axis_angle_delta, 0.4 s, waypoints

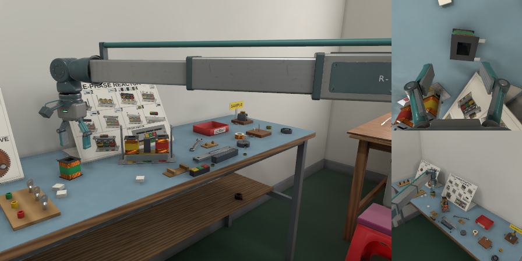R 924 456 103, 0 -1 -100, 89 45 0, 76. Base. Camera 43 772 384, 70 -66 -26, -68 -73 1

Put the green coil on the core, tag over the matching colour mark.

position: 0.4 2.2 -1.8; rotation: 0.01 -0.02 -1.00 8.3
base: 0.0 0.0 0.0
